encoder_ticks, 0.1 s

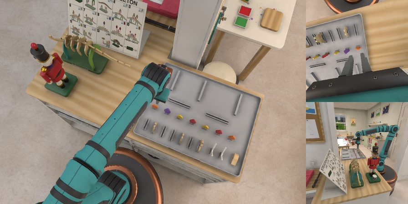R joints 8 -17 120 0 77 -9, 476 -59 180, 1 1 -100, -1 100 1, 22. Base. Camera 136 -189 1146, 32 13 -94, 39 -92 1
2143,1858,3409,2053,2921,1947,22,0,0,2048

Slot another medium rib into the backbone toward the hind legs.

2242,1853,3421,2048,2913,1848,22,0,0,2048
